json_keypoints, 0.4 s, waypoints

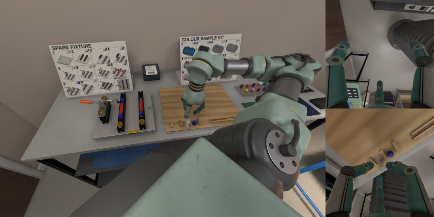R 268 -400 99, 0 1 -100, -98 20 0, 33, tips 0 -25 147, 21 12 147, -22 12 146. L 306 332 324, 0 0 -100, 0 -100 0, 142, tips 0 82 147, 71 -41 147, -71 -41 147. Base. Head -43 49. Camera 80 -54 551, 48 -45 -75, -68 -74 0
{"right": {"points": [267.4, -401.0, 218.9, 294.0, -405.7, 99.0, 241.7, -394.9, 98.8], "thumb": [0.0, -24.6, 146.7], "index": [21.3, 12.5, 146.6], "middle": [-21.7, 12.2, 146.3]}, "left": {"points": [306.4, 332.1, 443.8, 306.6, 250.8, 323.9, 306.2, 412.9, 323.6], "thumb": [0.0, 82.0, 146.6], "index": [71.1, -41.0, 146.5], "middle": [-71.1, -41.0, 146.5]}, "base": [0.0, 0.0, 0.000], "head": [-0.744, 0.851]}

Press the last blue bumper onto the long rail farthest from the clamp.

{"right": {"points": [238.2, -426.3, 192.1, 263.6, -433.7, 72.0, 212.9, -417.9, 72.1], "index": [21.8, 12.0, 146.9], "middle": [-21.1, 12.5, 146.2]}, "left": {"points": [306.5, 332.1, 443.7, 306.8, 250.9, 323.8, 306.4, 413.0, 323.6]}, "base": [0.1, 0.0, 0.000]}
